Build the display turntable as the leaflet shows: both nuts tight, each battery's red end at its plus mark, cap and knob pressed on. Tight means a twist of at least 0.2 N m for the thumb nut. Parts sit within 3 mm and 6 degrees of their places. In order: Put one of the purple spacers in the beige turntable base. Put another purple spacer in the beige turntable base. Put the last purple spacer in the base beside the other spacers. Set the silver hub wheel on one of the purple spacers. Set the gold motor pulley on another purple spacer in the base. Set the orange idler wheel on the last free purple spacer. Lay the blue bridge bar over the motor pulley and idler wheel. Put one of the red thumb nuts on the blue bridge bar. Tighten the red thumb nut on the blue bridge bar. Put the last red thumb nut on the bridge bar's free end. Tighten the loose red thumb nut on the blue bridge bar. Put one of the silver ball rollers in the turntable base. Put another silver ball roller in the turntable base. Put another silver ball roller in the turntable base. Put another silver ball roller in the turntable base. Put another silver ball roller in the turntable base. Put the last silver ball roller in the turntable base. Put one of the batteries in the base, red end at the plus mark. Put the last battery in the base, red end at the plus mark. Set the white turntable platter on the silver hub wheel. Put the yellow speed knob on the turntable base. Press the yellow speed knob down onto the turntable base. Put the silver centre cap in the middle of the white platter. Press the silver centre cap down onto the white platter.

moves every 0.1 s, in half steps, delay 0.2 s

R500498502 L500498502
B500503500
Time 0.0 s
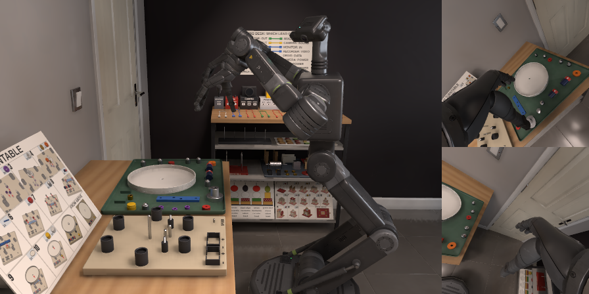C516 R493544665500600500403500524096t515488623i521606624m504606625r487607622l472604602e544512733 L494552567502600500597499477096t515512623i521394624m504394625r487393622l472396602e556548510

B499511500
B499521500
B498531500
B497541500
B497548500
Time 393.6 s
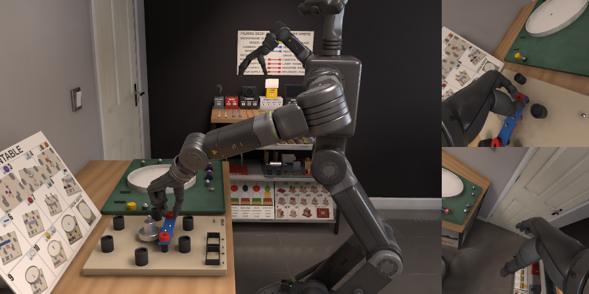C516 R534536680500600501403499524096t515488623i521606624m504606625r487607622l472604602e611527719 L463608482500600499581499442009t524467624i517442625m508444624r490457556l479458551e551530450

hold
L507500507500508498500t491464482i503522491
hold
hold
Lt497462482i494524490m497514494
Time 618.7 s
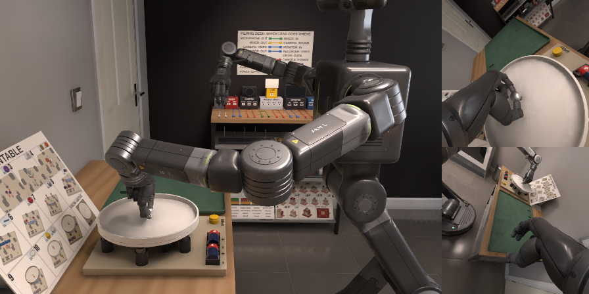C516 R500559643500600500467500406036t515521624i524572625m506572625r490540566l479539560e576531652 L451602469501600498501498400009t518471606i518437608m506455565r490458557l478459552e519554417

L502502500
L502500500
L502500498
hold
hold
hold
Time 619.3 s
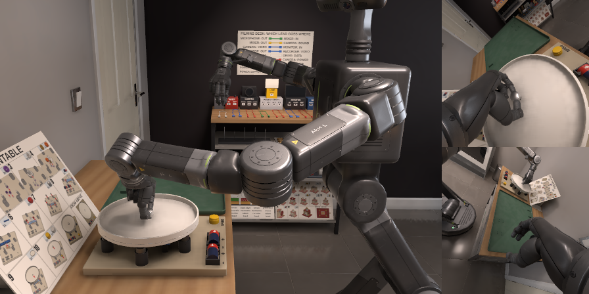C516 R500559643500600500467500406036t515521624i524572625m506572625r490540566l479539560e576531652 L451603469501600498501498400009t518471606i518437608m506455565r490458557l478459552e519555417

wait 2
L504500497
Lt500499499i501505497r500499500
L502502498
L502502498
L502502498
L502502498
L504504497
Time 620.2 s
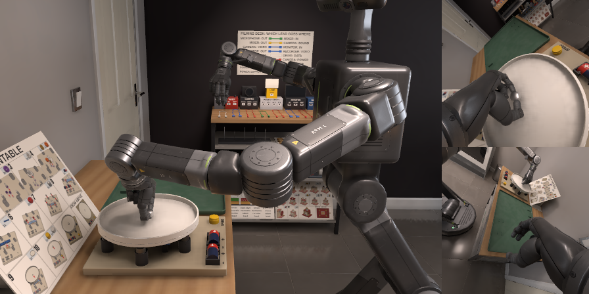C516 R500559643500600500467500406036t515521624i524572625m506572625r490540566l479539560e576531652 L452604468501600498501498400010t518471606i518437607m506455565r490458557l478459552e519555417

L504504497
L504504497
L502504498
L502504498
hold
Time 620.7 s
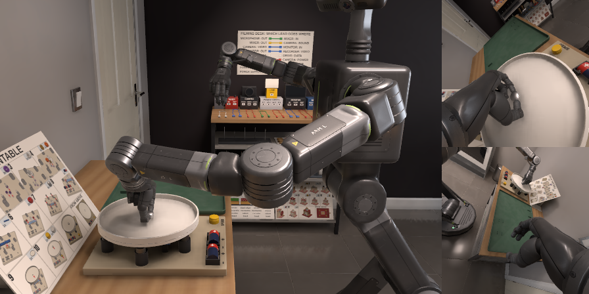C516 R500559643500600500467499406036t515521624i524572625m506572625r490540566l479539560e576531652 L452605468501600498501498400009t518471606i518437607m506455565r490457557l478459552e519556417

hold
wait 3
L504498497
hold
hold
Lt500499500i500503499
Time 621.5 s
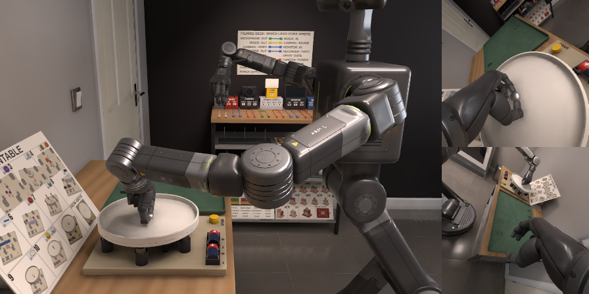C516 R500559643500600500467500406036t515521624i524572625m506572625r490540566l479539560e576531652 L452606468501600498501498400009t517471606i518437607m506455565r490457557l478459552e519556417

Lt501500500i500501500
Lt500501500i500499500
Lt500502500i500498500
Lt500503500i500497500
Lt500504500i500496500
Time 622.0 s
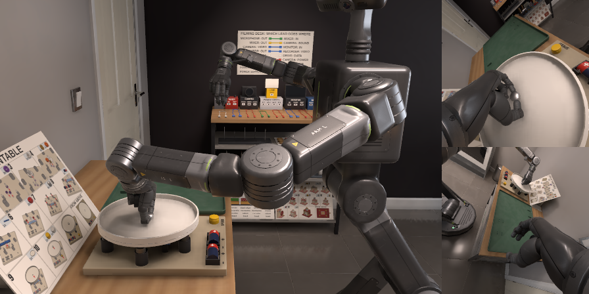C516 R501559642500600500467500406036t515521624i524572625m506572625r490540566l479539560e576531652 L452606468501600498501498400011t518472607i518436607m506455565r490457557l478459552e520556417

Lt499508501i499492500m500501505r500501504l500501503
Lt499506500m500500506r500501505l500501505
Li499495500m500500506r500501505
Li499498500m500500505r500501505l500501504
hold
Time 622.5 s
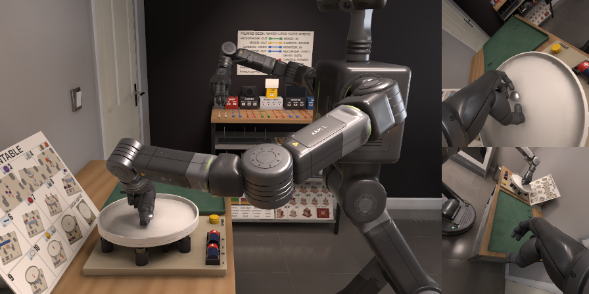C516 R500559643500600500467500406036t515521624i524572625m506572625r490540566l479539560e576531652 L452606468501600498501498400023t517480607i517427607m506456570r490459562l478460557e520556417

hold
Lm500500501
hold
L502496498
L502492498
L502486498
L502478498
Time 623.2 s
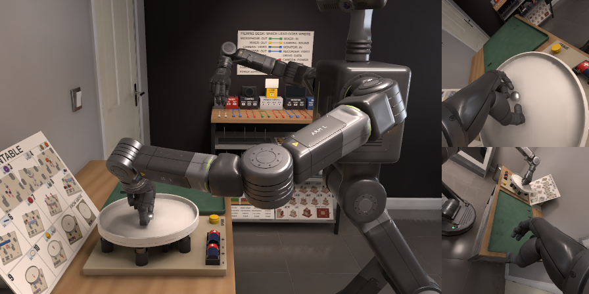C516 R500559643500600500467499406036t515521624i524572625m506572625r490540566l479539560e576531652 L452605468501600498501498400023t517480607i516427607m506456574r490459566l478461559e519556417

L502472498
L504468497l501500501
L504468499
L502466500
L502472498
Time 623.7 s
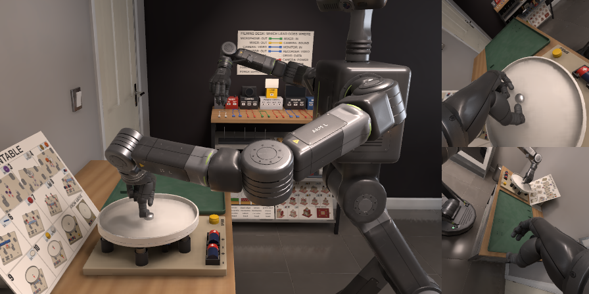C516 R500559643500600500467500406036t515521624i524572625m506572625r490540566l479539560e576531652 L452599468501600498501498400023t517480607i516427607m506456574r490459566l479461560e519553416

L502480498
L502488498
L502492500
Le499492496
L502498498
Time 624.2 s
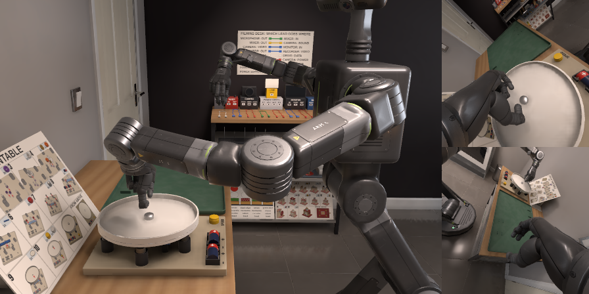C516 R500559643500600500467500406036t515521624i524572625m506572625r490540566l479539560e576531652 L452594469501600498501498400023t517480607i516427607m506456574r490459566l479461560e519552416

hold
hold
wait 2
Lt512493503i500492504m500500505r500501501
Lt536475501i501467508m498490532r500502515l500501504
Lt548455490i503449501m497447551r496477547l496493528
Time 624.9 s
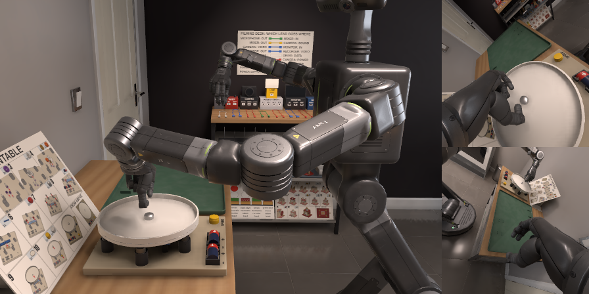C516 R500559643500600500467500406036t515521624i524572625m506572625r490540566l479539560e576531652 L452594468501600498501498400023t520479608i516424609m506456575r490460566l479461560e519551415

Lt537442475i506450490m498403528r493425548l487459544
Lt507442466i509465483m500405492r492397511l477425523
Lt488459475i507484489r496422483l484430498
Lt488480487i504495496m501489492r500476487l493466489
Lt494497499i498510509m500507506r501499499l499491493
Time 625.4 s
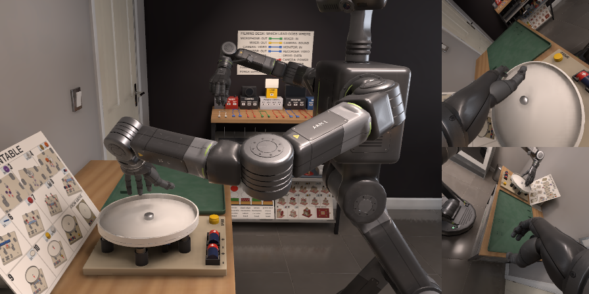C516 R500559643500600500467500406036t515521624i524572625m506572625r490540566l479539560e576531652 L452594469501600498501498400032t565403577i525360600m504352607r482363606l459393598e519551415

Lt497514510i491538525m499547520r501525514l500505503
Lt490528514i491569526m500588500r504567511l507535512
Lt479540509i495574514m502587466r506591477l517569494
Lt468544496i500554500m503552453r506567452l517564468
Lt477530493r503527454l505537460
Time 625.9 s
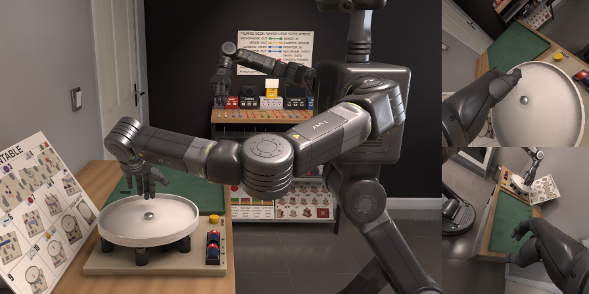C516 R500559643500600500467500406036t515521624i524572625m506572625r490540566l479539560e576531652 L452594468501600498501498400000t546424588i516425629m504441609r487434613l473425603e519551415

Lt486517494
Lt494503497i500504499m500501494r500500493
Lt498502499l501500495
L502500498t498501499l501499496
L502502498
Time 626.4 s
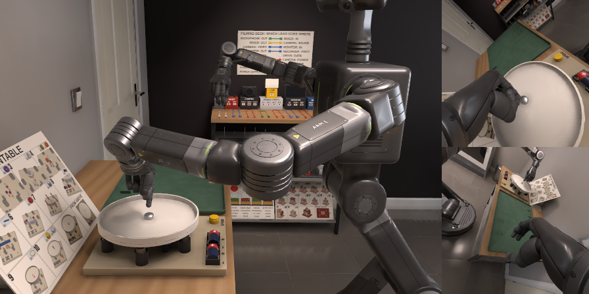C516 R500559643500600500467500406036t515521624i524572625m506572625r490540566l479539560e576531652 L452594468501600498501498400000t522454581i517451625m506456575r490460567l477462562e519551415

L501506496
L501508496
L501510496
L501510496
L501510496
